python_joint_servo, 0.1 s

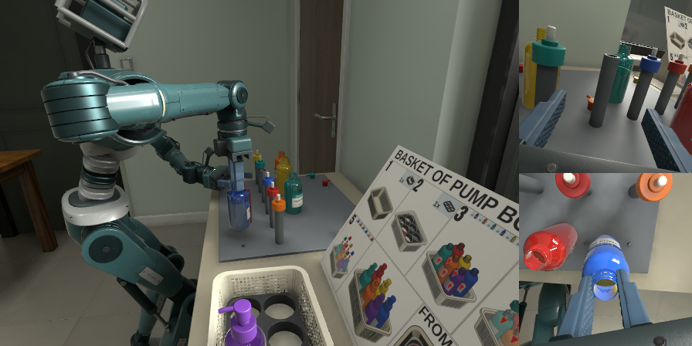R joints 76 120 -73 138 -82 88 31, 208 -426 978, 0 0 -100, -20 -98 0, 24. L joints 40 8 -95 100 -52 -37 -88, 339 -227 895, 51 -86 0, -86 -51 0, 80. Torso joints 379. Base. Camera -114 -1010 1241, 52 78 -34, 82 -57 -4
right.servo_j([1.330, 2.089, -1.273, 2.416, -1.426, 1.540, 0.540])
right.gripper.move(0.024)
left.servo_j([0.706, 0.134, -1.662, 1.753, -0.908, -0.638, -1.538])
left.gripper.move(0.080)
torso.move(0.379)
base.move(0.000, 0.000, 0.000)

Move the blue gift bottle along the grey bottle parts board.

right.servo_j([1.357, 2.076, -1.159, 2.398, -1.336, 1.644, 0.427])
right.gripper.move(0.000)
